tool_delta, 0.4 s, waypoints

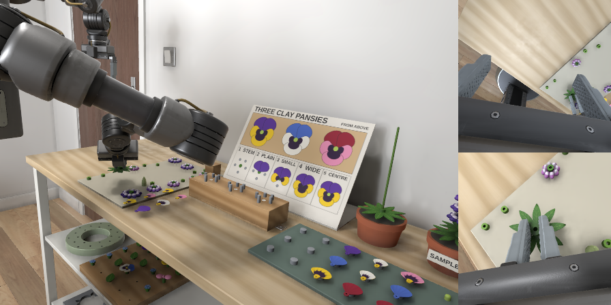R -328 329 998, -20 68 71, 96 0 27, 13. L -482 83 1258, 0 100 0, 97 0 -26, 110. Base. Camera 399, 2 26 97, 100 -6 0

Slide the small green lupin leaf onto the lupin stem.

R503624412482500517495 L500501500 B500500500
